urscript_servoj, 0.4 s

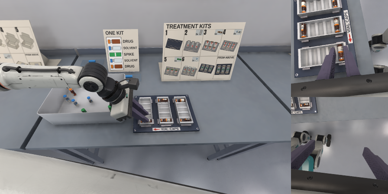R joints 147 72 -105 119 -54 115 -127, 290 -329 322, 0 0 -100, 0 -100 0, 128. L joints 78 52 -91 128 79 -55 -2, 367 54 62, 10 -50 -86, -98 -20 0, 21. Torso joints 385. Base. Head 10 52. Camera 144 13 487, 60 11 -79, 17 -98 0
servoj([2.5644, 1.2619, -1.8301, 2.0754, -0.9456, 2.0152, -2.2226]) # right
rq_move(0) # right
servoj([1.3678, 0.9010, -1.5935, 2.2381, 1.3726, -0.9653, -0.0289]) # left
rq_move(214) # left
set_torso([0.385])
set_base([0.000, 0.000, 0.0000])
set_head([0.1745, 0.9097])

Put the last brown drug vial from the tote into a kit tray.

servoj([1.5942, 0.9008, -1.5283, 2.1671, 1.6606, -1.2988, -0.1568]) # left
set_base([0.000, 0.000, -0.0005])
